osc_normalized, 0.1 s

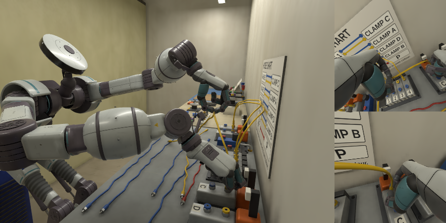R 1031 -288 73, 27 37 -89, 81 -58 0, 0, tips 26 43 134, 27 71 136, 9 55 78. L 960 -117 260, 8 2 -100, -99 -7 -8, 0, tips 25 -48 134, 28 -66 137, 9 -56 79. Base. Camera 1027 -892 433, -30 93 -22, 95 32 1

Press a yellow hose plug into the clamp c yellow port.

[0.001, 0.001, 0.008, 0.000, 0.000, 0.000, 1.00, 0.000, 0.000, 0.000, 0.000, 0.000, 0.000, 0.000, 0.000, 0.000, 0.000, 0.000, 0.000, 0.000, 0.000, 0.000, 1.00, 0.000, 0.000, 0.000, 0.000, 0.000, 0.000, 0.000, 0.000, 0.000, 0.000, 0.000, 0.000]
